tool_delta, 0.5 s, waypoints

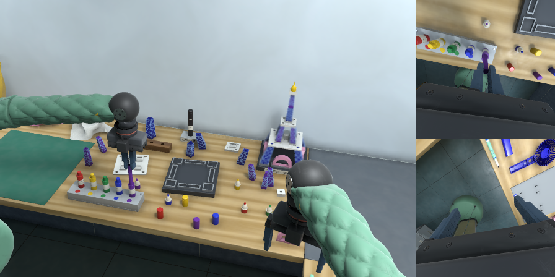R 209 718 623, 0 100 0, 88 0 -48, 110. L -225 807 1052, 0 100 0, 97 0 -23, 11. Base. Camera 1767, 2 55 83, 100 -3 0

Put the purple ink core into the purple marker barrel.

R500500500 L501499555500500500489
